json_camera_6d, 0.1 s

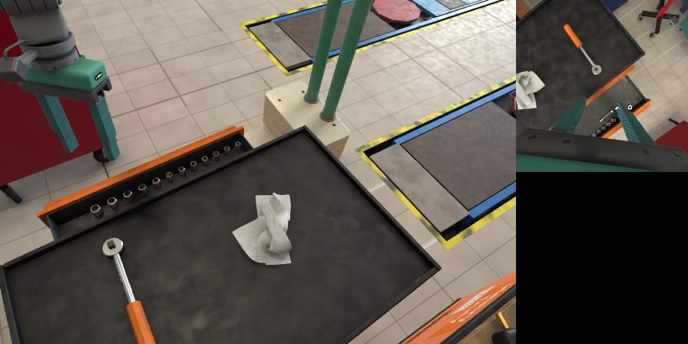R -302 -44 611, -3 72 69, -97 -18 15, 74. Camera 1583, 6 -58 -81
{"arm": {"position": [-0.302, -0.044, 0.611], "rotation": [-0.231, 0.672, -0.704, -0.973, -0.180, 0.148], "gripper": 0.074}}

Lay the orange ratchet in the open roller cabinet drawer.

{"arm": {"position": [-0.284, 0.023, 0.602], "rotation": [0.013, 0.650, -0.760, -1.000, 0.014, -0.004], "gripper": 0.063}}
